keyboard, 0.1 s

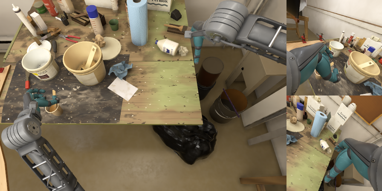R 170 478 438, 0 100 0, 1 0 100, 96, tips 15 -12 123, 21 106 124, 4 106 125, -13 107 122. L -392 589 317, 34 64 69, 89 3 -46, 26, tips 16 -18 107, 16 -75 108, 6 -43 74, -10 -41 66. Base. Camera 1587, -3 89 46, 100 4 0

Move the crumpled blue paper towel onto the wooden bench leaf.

L> d9 r1 w1 k1 j1
